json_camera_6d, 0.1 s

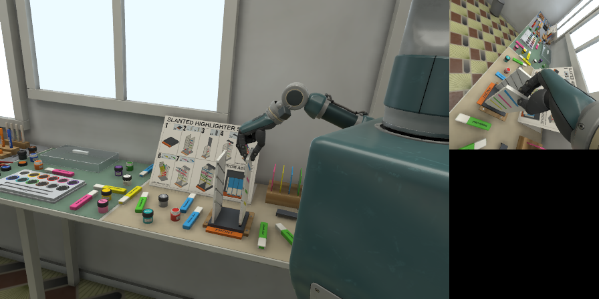R 72 20 881, -9 92 38, -96 -17 20, 1, tips 15 36 124, 24 52 126, 6 52 124, -10 42 56, -22 42 51. Base. Camera 542, 8 -95 -32
{"arm": {"position": [0.072, 0.020, 0.881], "rotation": [-0.248, 0.351, -0.903, -0.965, -0.172, 0.198], "gripper": 0.001, "thumb": [0.015, 0.036, 0.124], "index": [0.024, 0.052, 0.126], "middle": [0.006, 0.052, 0.124], "ring": [-0.010, 0.042, 0.056], "little": [-0.022, 0.042, 0.051]}, "base": [0.000, 0.000, 0.000]}

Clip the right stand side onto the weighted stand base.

{"arm": {"position": [0.072, 0.020, 0.881], "rotation": [-0.248, 0.356, -0.901, -0.965, -0.171, 0.198], "gripper": 0.000, "thumb": [0.023, 0.083, 0.092], "index": [0.016, 0.025, 0.111], "middle": [0.004, 0.031, 0.111], "ring": [-0.010, 0.042, 0.056], "little": [-0.021, 0.041, 0.052]}, "base": [0.000, 0.000, 0.000]}
